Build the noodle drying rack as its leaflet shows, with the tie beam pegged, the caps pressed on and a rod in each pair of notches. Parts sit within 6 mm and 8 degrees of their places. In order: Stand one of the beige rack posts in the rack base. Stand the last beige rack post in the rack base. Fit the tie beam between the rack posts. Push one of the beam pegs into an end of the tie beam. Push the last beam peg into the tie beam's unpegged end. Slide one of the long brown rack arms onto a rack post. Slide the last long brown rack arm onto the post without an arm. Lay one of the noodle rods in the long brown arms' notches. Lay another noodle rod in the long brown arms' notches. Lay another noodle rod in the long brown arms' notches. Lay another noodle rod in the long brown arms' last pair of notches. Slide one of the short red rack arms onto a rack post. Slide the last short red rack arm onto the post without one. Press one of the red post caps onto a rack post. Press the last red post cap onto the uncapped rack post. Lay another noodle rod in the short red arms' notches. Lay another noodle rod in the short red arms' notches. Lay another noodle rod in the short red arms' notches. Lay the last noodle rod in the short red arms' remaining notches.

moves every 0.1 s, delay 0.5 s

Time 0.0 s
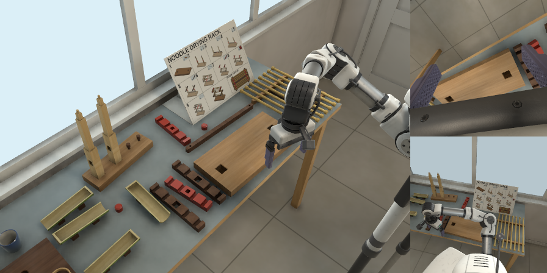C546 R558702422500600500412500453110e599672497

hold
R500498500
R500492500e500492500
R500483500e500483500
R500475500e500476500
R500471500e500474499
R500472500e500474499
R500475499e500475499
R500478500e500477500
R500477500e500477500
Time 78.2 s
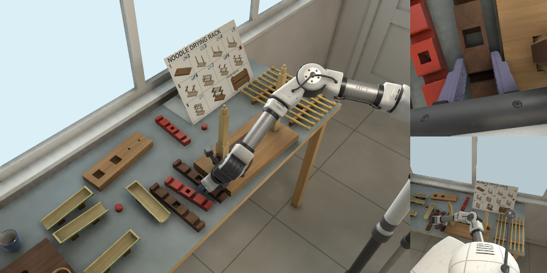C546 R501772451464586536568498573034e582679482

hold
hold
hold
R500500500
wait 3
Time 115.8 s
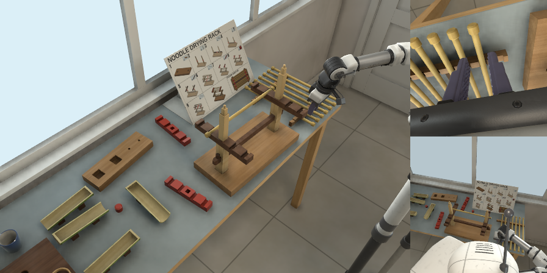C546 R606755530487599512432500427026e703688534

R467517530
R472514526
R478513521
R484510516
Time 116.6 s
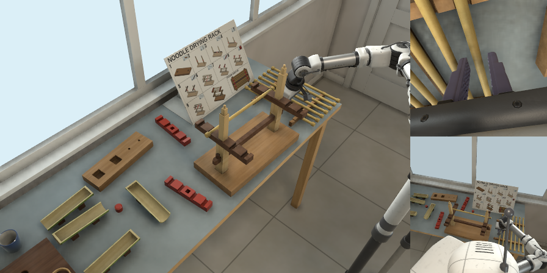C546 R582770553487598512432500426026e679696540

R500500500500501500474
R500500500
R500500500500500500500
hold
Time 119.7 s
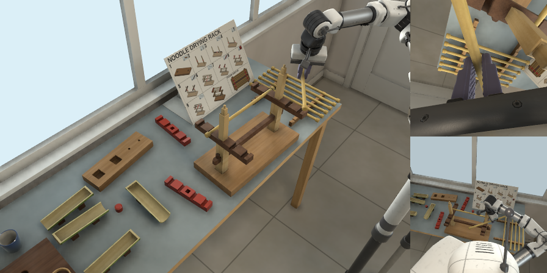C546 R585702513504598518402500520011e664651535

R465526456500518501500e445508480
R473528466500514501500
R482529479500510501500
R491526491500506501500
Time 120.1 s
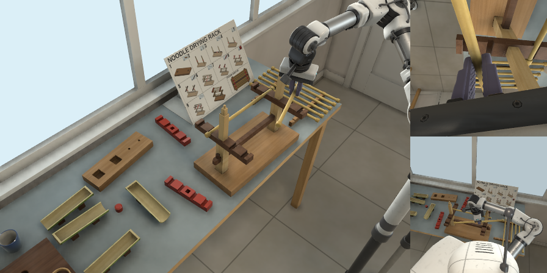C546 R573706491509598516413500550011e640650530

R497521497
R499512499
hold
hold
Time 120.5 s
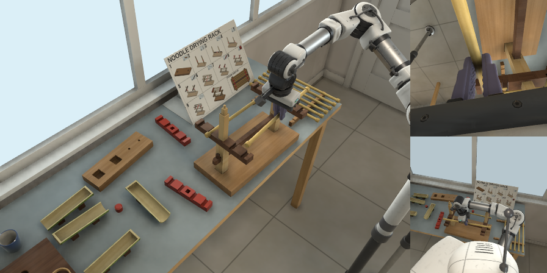C546 R561716475513598513427501568011e622654524

hold
R502504501
R503508501
R503510501
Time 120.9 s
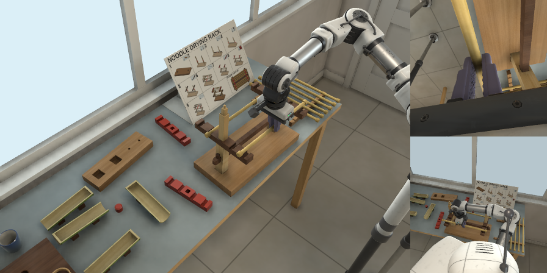C546 R559723473513598513430500571011e621656523

R501510500
R500510499
R500509499
R500505500
hold
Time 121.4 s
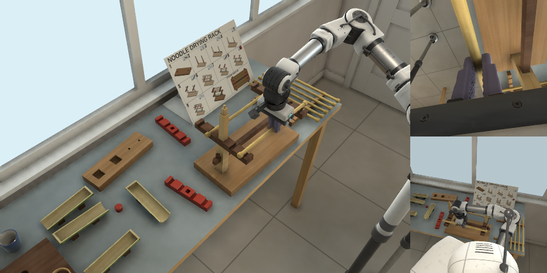C546 R560725474513598513429500571011e621657524

hold
hold
R500500500500500500514
R500500500500500500511
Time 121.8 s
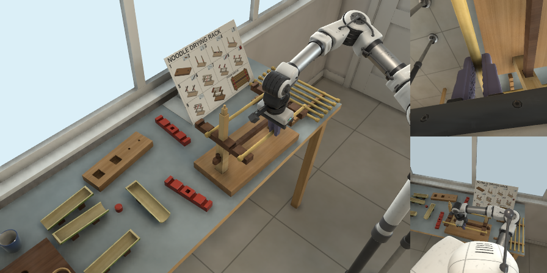C546 R560729473513598513429500571011e620659524

hold
hold
hold
hold
hold
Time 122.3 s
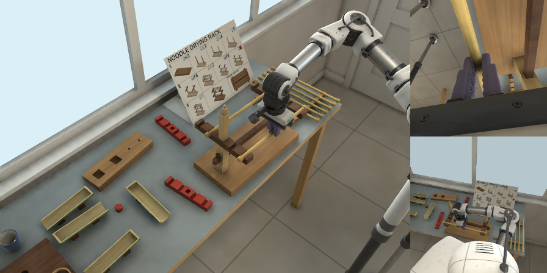C546 R560729473513598513430500571011e620659524

hold
R499491498
R499482497
R501475500499502501500
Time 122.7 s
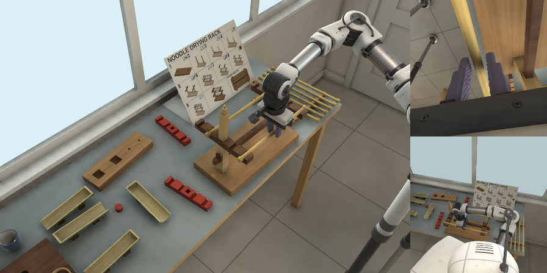C546 R560729473513598513429500571022e620659524

R506474506498505502500
R516475517497510504500
R526477528496516505504
R535482539495521506500
R539487545495525508500
R539496548495528510500
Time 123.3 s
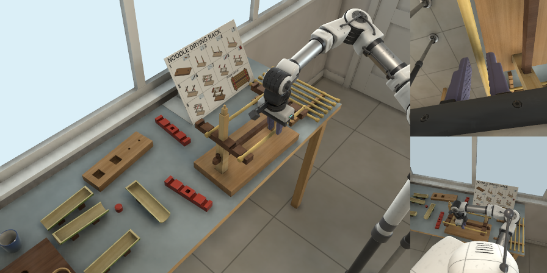C546 R560722473512599512431500572022e623655525

R537502548496530511500
R535509549497530511500
R533515549498530511500
R532522548500529511500
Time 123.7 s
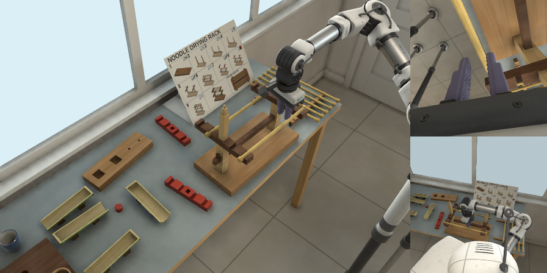C546 R571714485506600504449500586026e647652533

R531526545501530512500e564522490
R529532543502530512500
R527537542503530511500
R525543541505528510500
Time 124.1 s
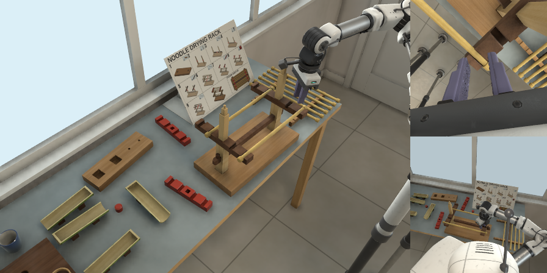C546 R585715505491600499488500599026e680657536

R522546539506526510500
R518546535505523508500
R513541530504519506500
R506531523504513504500
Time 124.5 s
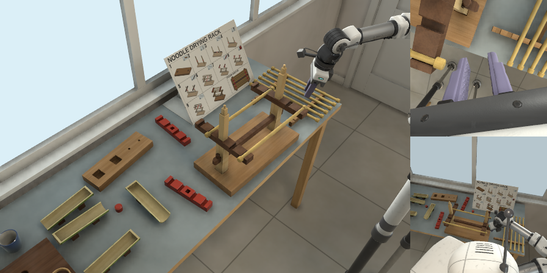C546 R598726523475597507529500596026e703666531

R501520515503508502500
R499510507
R499503503
hold
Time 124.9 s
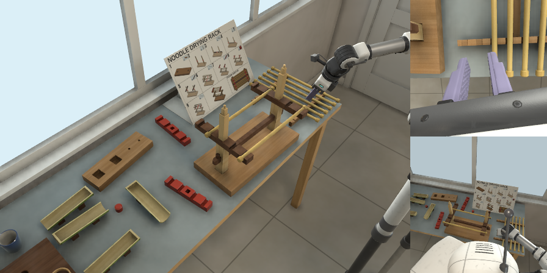C546 R606744538469592523560500580026e713676528

hold
hold
R494505505
R487512511
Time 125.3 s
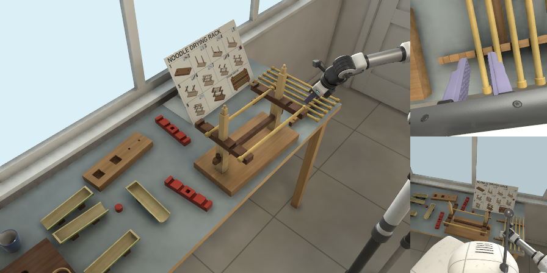C546 R607752543469591529568500573026e713680528

R478521520
R472526525
R468529528
R468528527
R473525524
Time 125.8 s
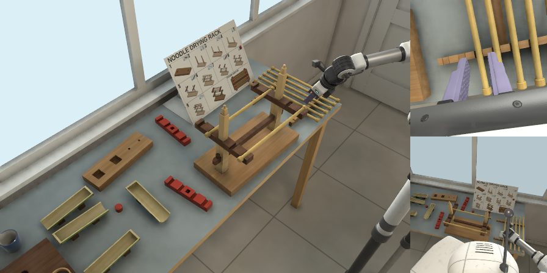C546 R605753544469591529568500573026e711682530

R479520519
R485514514
R490509510
R495505506
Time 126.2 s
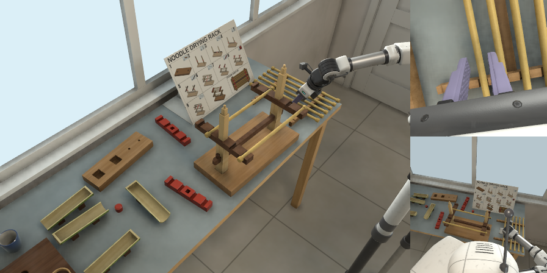C546 R594763554469591529568500573026e698690536

hold
hold
R500500500500500501474
hold
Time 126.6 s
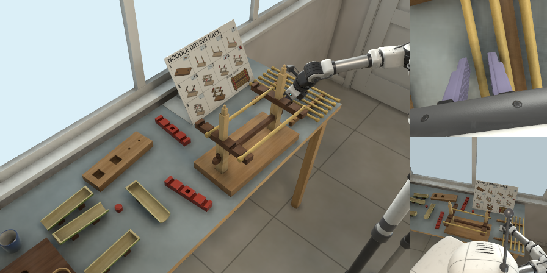C546 R586770561469591529568500573026e691694538

hold
hold
hold
hold
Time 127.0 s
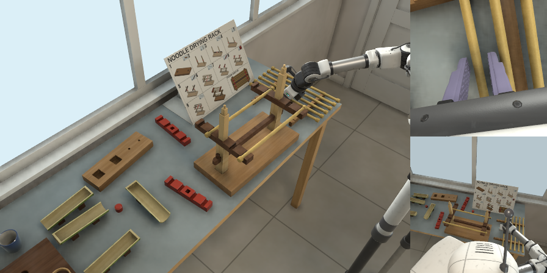C546 R585771562469591529568500573026e690695538

hold
hold
R500490500
R499479499
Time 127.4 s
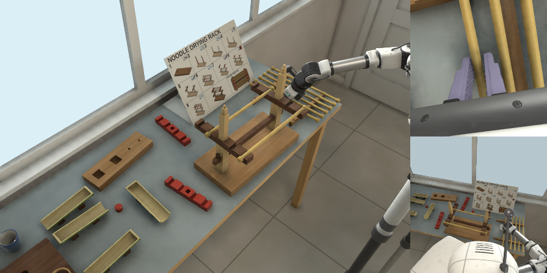C546 R585771562468590529568500573011e690695538

R494468498499496500500
R488462495498491500500
R479454493498484501500
R472448490497479502500
R468446487496476502500
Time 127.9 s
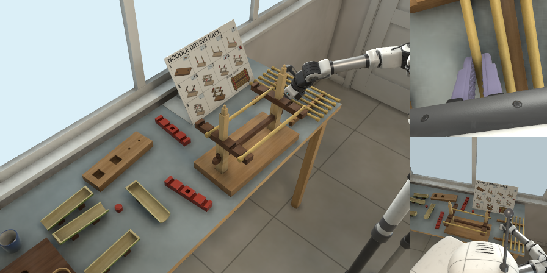C546 R585768563468590529568500573011e691693538

R467448485496475502500
R466453482496474502500
R466456480496474502500
R466460478495474501500
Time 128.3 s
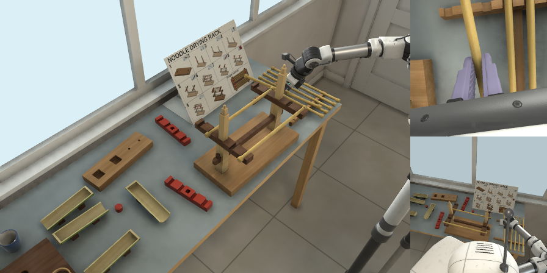C546 R578750560463591520553503585011e688684539

R466462476495474500500
R465467473496474500500
R464471469496474500500
R463477466496475500500
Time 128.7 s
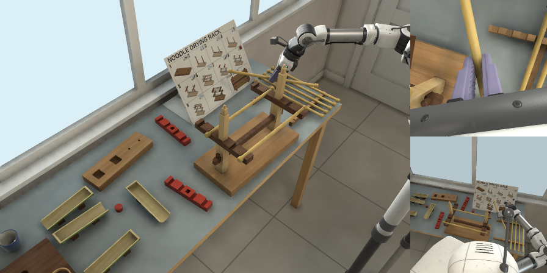C546 R564731553457590500520509598011e679679540

R462483463496475499500
R463491458496475499500
R463496453496475498500
R465503451496476498500
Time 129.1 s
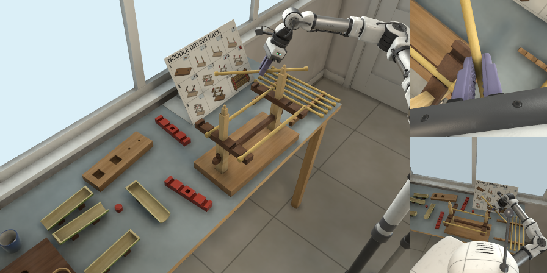C546 R550717542461590479484515597011e662677541

R467509452497479498500
R476517461498484499500
R485520473499489499500
R493521487499494500500
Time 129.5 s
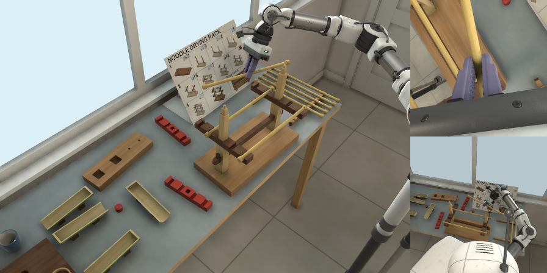C546 R535712526473589462452522585011e640677537

R497519495
R499513499
R500505500
hold
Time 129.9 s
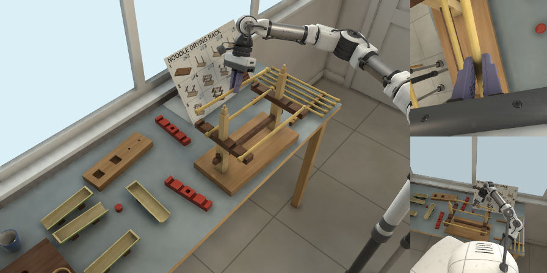C546 R525718510485588454433525570011e623680530

hold
R501505500
R502510499
R502513499
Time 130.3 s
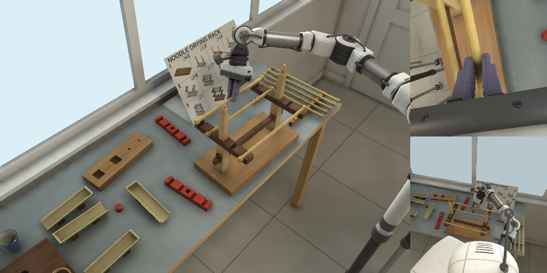C546 R524723508486587453432526569011e622683530

R501511500
R500510500
R501509500
R501507500
hold
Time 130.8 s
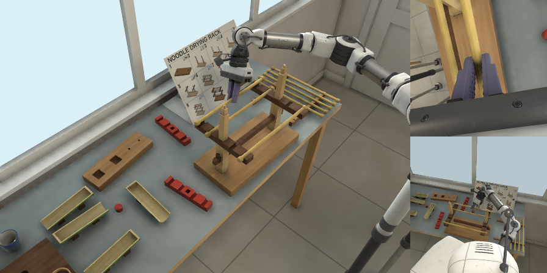C546 R525725508486587453432526569011e623685530

hold
R500498500
R500494499
R499493499501500498500
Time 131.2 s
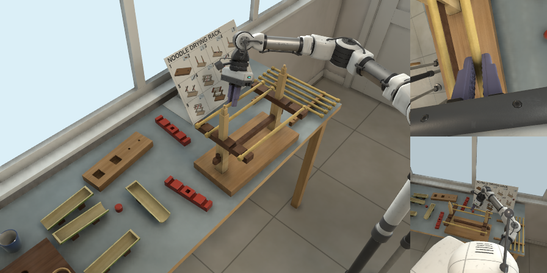C546 R525729508485587453432525569011e624686531

R498495498501500498500
R498500499
R499504499501500499500
R500507499
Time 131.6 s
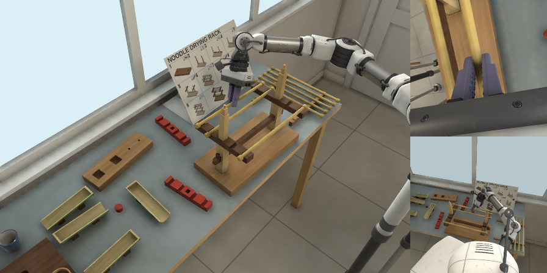C546 R525728508486587453432526569011e623686531

R500507499
R500505499
R500502500
hold
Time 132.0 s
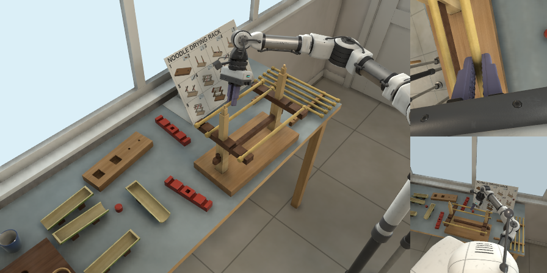C546 R525728508488588454432526569011e622685530

hold
R500500500500500500514
R500500500500500500511
hold
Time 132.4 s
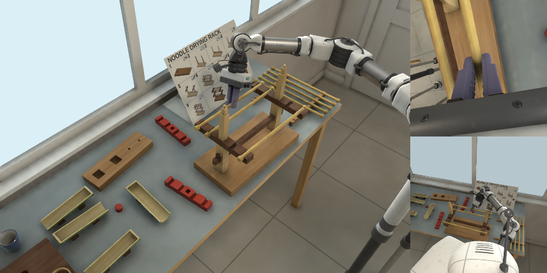C546 R525730507488588455432526569011e622686530

hold
hold
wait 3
R501492505
R504484511
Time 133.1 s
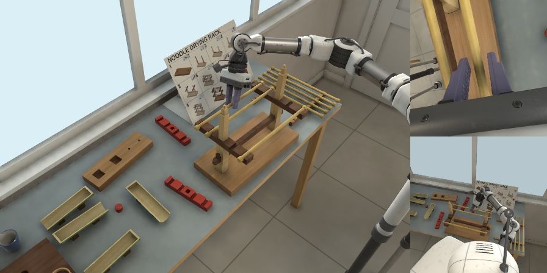C546 R525730507488588455432526569022e622686530

R510477517501497500500
R518477522502493499500
R532477527505487498500
R546480530507482498504
R558483531509477498500
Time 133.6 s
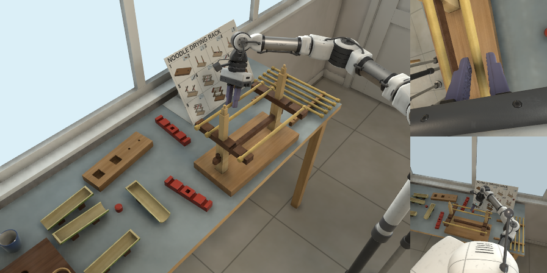C546 R525727509488588455432526569022e622684530

R564487531510474498500
R566491527511471498500e546475512
R566496522512470499500e552463508
R566501516512469501500e557467506
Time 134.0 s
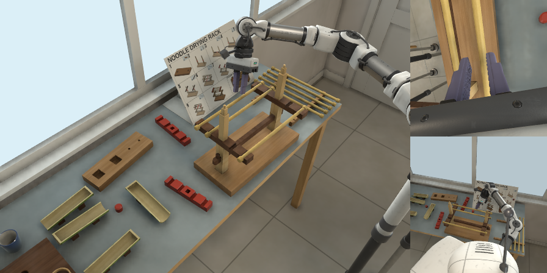C546 R537718519496591459423523559022e628678533

R566507511511468502500e561483505
R564513506510468503500
R562518502510468505500
R560523499510468506500
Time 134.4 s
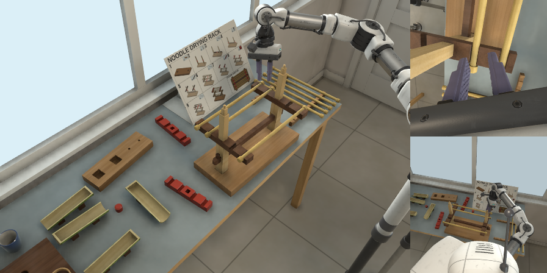C546 R562714530510596475406518529026e646668538

R558529498509469507500
R554536499507470508500
R550540501506471508500
R544544504505473508500
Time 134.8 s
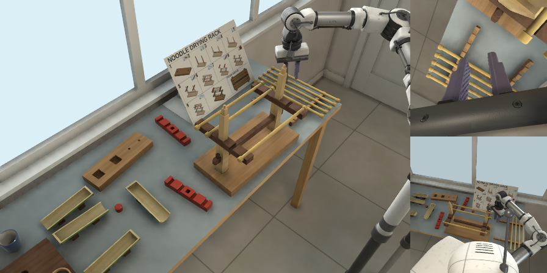C546 R588718533512599495401511489026e671665539

R537546507504476507500
R526545512503482506500
R515541515502487504500
R504530516501493502500
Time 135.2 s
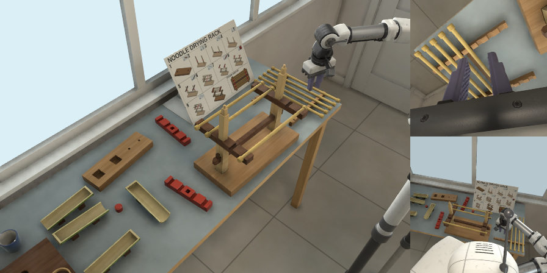C546 R610732533500600509414504450026e700674534

R497519514
R495508509
hold
hold
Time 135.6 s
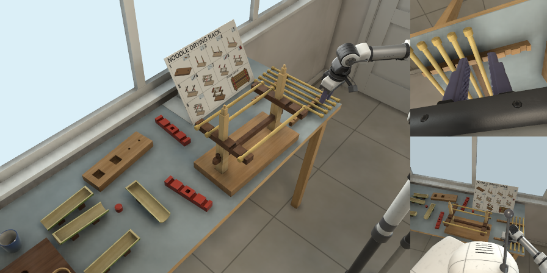C546 R621749537488599512430500428026e718686525

hold
R494503505
R487507511
R478513520
